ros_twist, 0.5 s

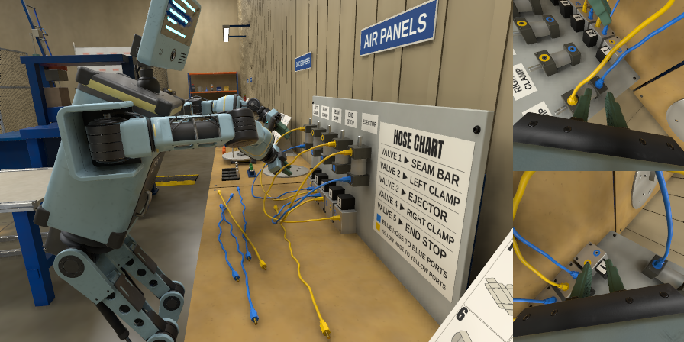R 594 228 124, 66 46 -59, 4 77 63, 25. L 622 377 253, 65 -48 -59, -9 73 -68, 25. Base. Camera 331 -1045 466, 10 96 -26, 99 -11 -3

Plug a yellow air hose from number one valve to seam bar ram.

right_twist: {linear: {x: -0.129, y: -0.055, z: 0.173}, angular: {x: -0.07, y: 0.08, z: -0.21}}
right_gripper: {position: 0.025}
left_twist: {linear: {x: -0.108, y: -0.003, z: 0.106}, angular: {x: 0.10, y: 0.17, z: 0.31}}
left_gripper: {position: 0.025}
cmd_vel: {linear: {x: 0.000, y: 0.000}, angular: {z: 0.000}}
